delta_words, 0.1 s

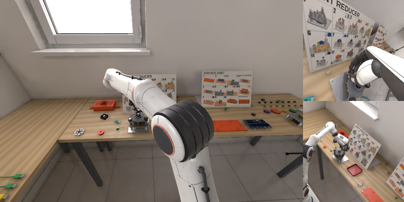R -87 472 605, -1 100 1, 78 0 63, 14, tips 21 49 176, 34 85 178, 8 84 178, -14 57 87, -30 57 78. Base. Camera 586, 0 56 83, 100 0 0

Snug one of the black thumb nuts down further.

R down 1 away 1 cw 20 close 14t503528489i497484494m499485493r500501496l500501497 B500500500
